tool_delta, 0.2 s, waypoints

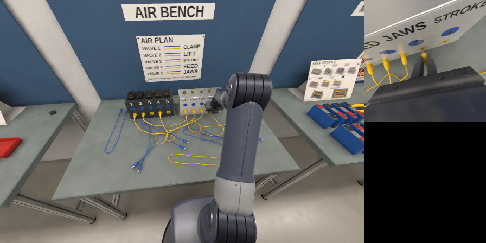R 191 599 672, -6 87 50, 99 1 11, 12. Base. Camera 657, 0 72 69, 100 0 0

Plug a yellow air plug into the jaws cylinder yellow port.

R503500502500500500488
